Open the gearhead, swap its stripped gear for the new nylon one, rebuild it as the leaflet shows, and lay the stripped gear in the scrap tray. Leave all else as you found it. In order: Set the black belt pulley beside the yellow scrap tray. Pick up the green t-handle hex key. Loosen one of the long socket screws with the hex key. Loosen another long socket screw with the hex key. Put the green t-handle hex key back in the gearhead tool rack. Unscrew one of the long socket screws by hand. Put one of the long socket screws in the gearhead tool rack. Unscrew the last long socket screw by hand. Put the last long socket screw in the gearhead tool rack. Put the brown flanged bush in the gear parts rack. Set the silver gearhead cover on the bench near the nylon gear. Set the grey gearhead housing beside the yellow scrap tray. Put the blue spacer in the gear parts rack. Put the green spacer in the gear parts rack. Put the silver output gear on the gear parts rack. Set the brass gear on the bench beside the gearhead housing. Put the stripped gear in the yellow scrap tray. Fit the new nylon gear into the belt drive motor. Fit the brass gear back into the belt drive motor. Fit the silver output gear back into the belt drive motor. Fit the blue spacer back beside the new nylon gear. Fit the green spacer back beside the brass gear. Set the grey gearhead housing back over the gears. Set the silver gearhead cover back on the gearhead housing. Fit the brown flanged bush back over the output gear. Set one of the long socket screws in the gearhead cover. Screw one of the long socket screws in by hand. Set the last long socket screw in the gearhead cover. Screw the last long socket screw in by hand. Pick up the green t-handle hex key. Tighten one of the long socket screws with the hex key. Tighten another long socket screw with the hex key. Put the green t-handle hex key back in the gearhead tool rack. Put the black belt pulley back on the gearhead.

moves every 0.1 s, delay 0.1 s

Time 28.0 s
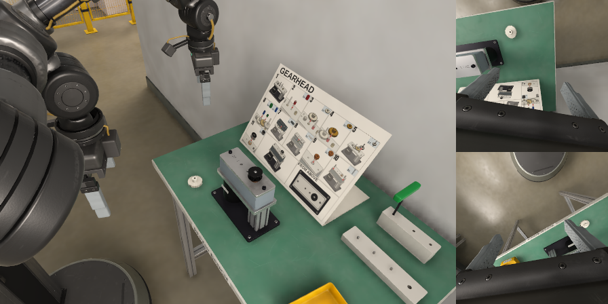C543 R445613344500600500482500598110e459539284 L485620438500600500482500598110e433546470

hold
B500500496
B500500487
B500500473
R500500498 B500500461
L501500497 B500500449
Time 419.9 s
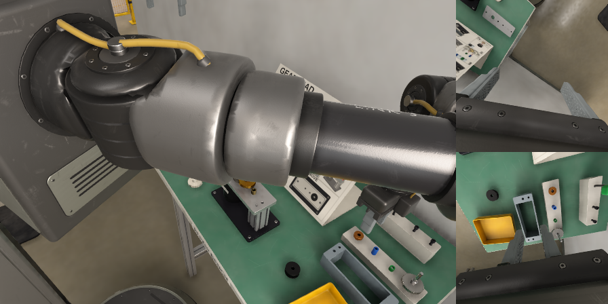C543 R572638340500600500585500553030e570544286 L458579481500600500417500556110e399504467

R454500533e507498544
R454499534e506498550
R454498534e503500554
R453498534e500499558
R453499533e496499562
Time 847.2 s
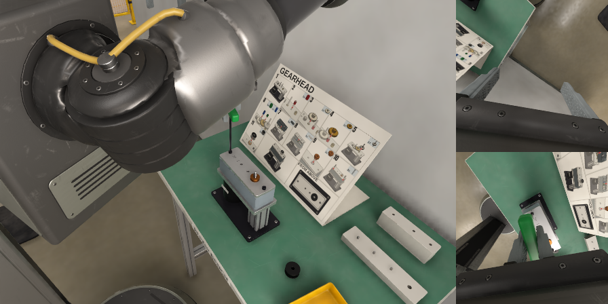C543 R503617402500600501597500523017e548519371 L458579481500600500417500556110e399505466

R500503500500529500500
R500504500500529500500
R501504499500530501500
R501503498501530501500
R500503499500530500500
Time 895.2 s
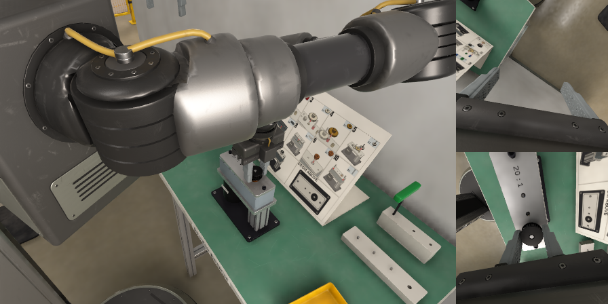C543 R518642378500600500585500553035e565546351 L458579481500600500417500556110e399505466

R500501499
R500501499499500500500
hold
hold
hold
hold
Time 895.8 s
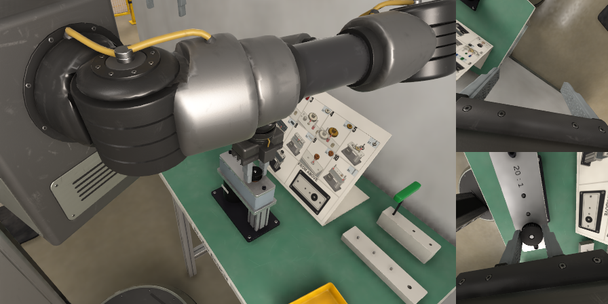C543 R518643378500600500585500553035e565547351 L458579481500600500417500556110e399505466

R500500499499500499517
hold
hold
hold
hold
hold
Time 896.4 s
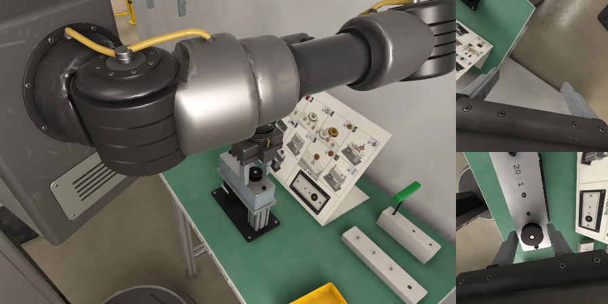C543 R518643378501600499585500553052e565547352 L458579481500600500417500556110e399505466

hold
hold
R500495500
R500489500
R500482500
R499478501500500500540
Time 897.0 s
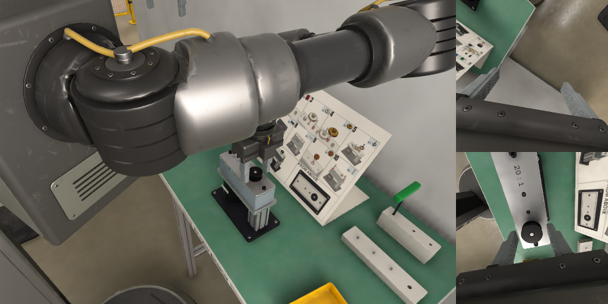C543 R518640378501600499585500553052e565545352 L458579481500600500417500556110e399505466

R499479501500500500540
R500480501500500500540
R501478500500500500540
R500472500500500500540e499473495
R500463501500500500527e495456494
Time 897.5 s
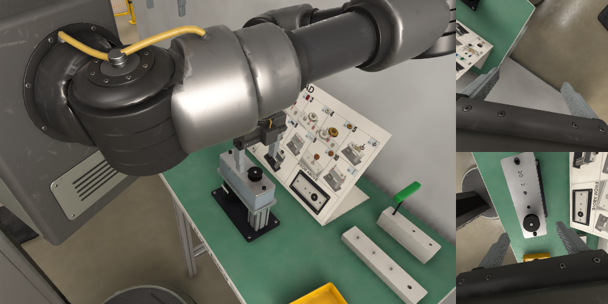C543 R518629378501600500585500553091e565537351 L458579481500600500417500556110e399505466

R500456501e493450491
R500455500e494456487
R500459500
R500470500
R500481500
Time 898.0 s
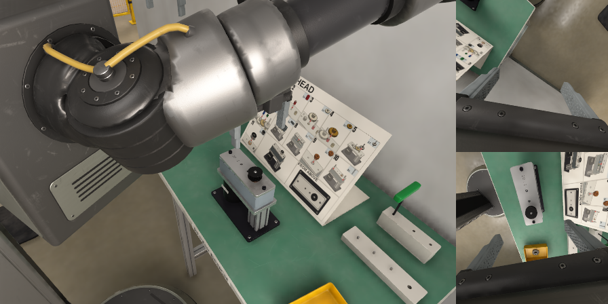C543 R518609378501600500585499553110e562516346 L458579481500600500417500556110e399505466

R500492500
hold
hold
hold
hold
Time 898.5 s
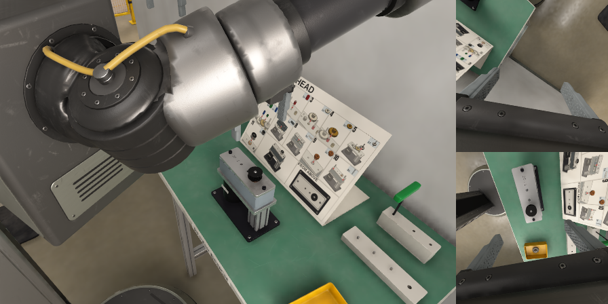C543 R518605378501600499585500553110e562513344 L458579481500600500417500556110e399505466

hold
hold
hold
hold
hold
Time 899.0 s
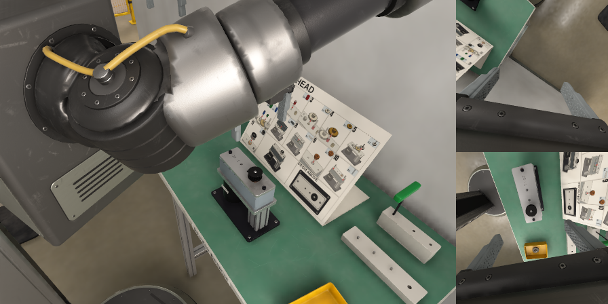C543 R518605378501600499585500553110e562513344 L458579481500600500417500556110e399505466

hold
hold
hold
hold
hold
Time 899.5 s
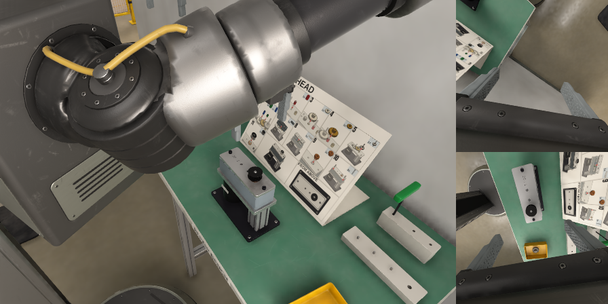C543 R518605378501600499585500553110e562513344 L458579481500600500417500556110e399505466

done
